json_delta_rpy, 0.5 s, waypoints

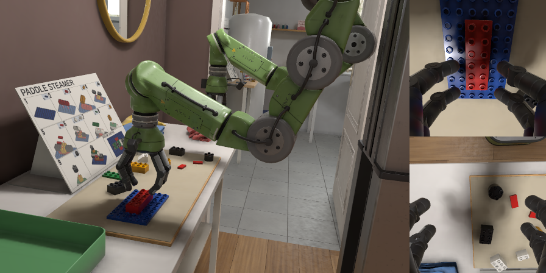R 376 -280 145, -1 0 -100, 0 100 0, 109, tips 18 -62 147, 18 63 147, -18 63 147, -18 -63 147. L 469 152 63, 1 0 -100, 100 -2 1, 42, tips 18 29 147, 18 -29 147, -18 -29 146, -18 29 147. Base. Camera 167 985 433, 18 -95 -26, -98 -20 6

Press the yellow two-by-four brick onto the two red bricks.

{"right": {"position": {"x": 76.4, "y": 83.9, "z": -8.0}, "rotation": {"roll": 0.3, "pitch": -0.3, "yaw": -0.5}, "grip": 0.62, "thumb": {"thumb_x": 0.0, "thumb_y": 12.3, "thumb_z": -0.1}, "index": {"index_x": 0.0, "index_y": -20.9, "index_z": -0.2}, "middle": {"middle_x": 0.0, "middle_y": -20.9, "middle_z": -0.2}, "ring": {"ring_x": 0.0, "ring_y": 20.9, "ring_z": -0.2}}, "left": {"position": {"x": 19.8, "y": 86.5, "z": 54.7}, "rotation": {"roll": 0.1, "pitch": 0.5, "yaw": -10.2}, "grip": 0.33, "thumb": {"thumb_x": 0.0, "thumb_y": 0.2, "thumb_z": 0.0}, "index": {"index_x": 0.0, "index_y": 0.1, "index_z": 0.0}, "middle": {"middle_x": 0.0, "middle_y": 0.1, "middle_z": 0.0}, "ring": {"ring_x": 0.0, "ring_y": 0.0, "ring_z": 0.1}}, "base": {"forward": -0.1, "left": 0.1, "turn_left": 0.0}}
